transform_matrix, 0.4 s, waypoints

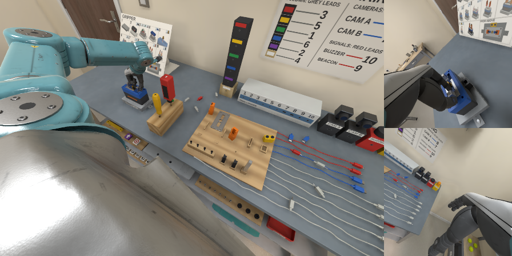R 369 -449 405, 0 0 -100, 100 0 0, 96, tips 15 -12 123, 21 106 124, 4 106 125. L 340 676 110, -1 1 -100, 25 -97 -1, 8, tips 15 -31 124, 16 -64 125, 7 -43 68. Base. Head 45 52. Camera 98 53 568, 43 43 -79, 71 -71 0
right matrix: 0.000 1.000 0.000 0.369 1.000 0.000 0.000 -0.449 0.000 0.000 -1.000 0.405; gripper: 0.096; thumb: 0.015 -0.012 0.123; index: 0.021 0.106 0.124; middle: 0.004 0.106 0.125
left matrix: 0.967 0.255 -0.015 0.340 0.255 -0.967 0.009 0.676 -0.012 -0.012 -1.000 0.110; gripper: 0.008; thumb: 0.015 -0.031 0.124; index: 0.016 -0.064 0.125; middle: 0.007 -0.043 0.068
base: 0.000 0.000 0.000
head: 0.785 0.912

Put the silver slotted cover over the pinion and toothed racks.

left matrix: 0.967 0.255 -0.014 0.340 0.255 -0.967 0.009 0.676 -0.012 -0.012 -1.000 0.129; gripper: 0.009; thumb: 0.015 -0.030 0.124; index: 0.016 -0.063 0.125; middle: 0.007 -0.043 0.074
